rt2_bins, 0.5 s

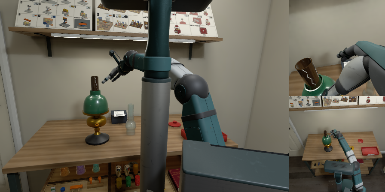R 493 527 374, -3 77 -64, 100 3 0, 96, tips 15 -12 123, 21 106 124, 4 106 125. Camera -349 129 504, 95 21 -23, 22 -97 2

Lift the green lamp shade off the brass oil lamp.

0 128 147 112 128 128 133 0 128 128 128 128 128 128 128 128 128
